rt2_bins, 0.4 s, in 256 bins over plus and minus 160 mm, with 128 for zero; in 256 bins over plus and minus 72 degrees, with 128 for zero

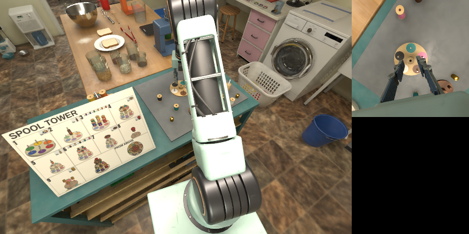R 649 -129 78, 16 -7 -98, -35 -94 0, 42. Base. Head -18 54. Camera -10 113 696, 56 -18 -81, -30 -95 0

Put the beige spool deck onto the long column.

0 126 128 122 128 128 128 178 128 128 128 128 128
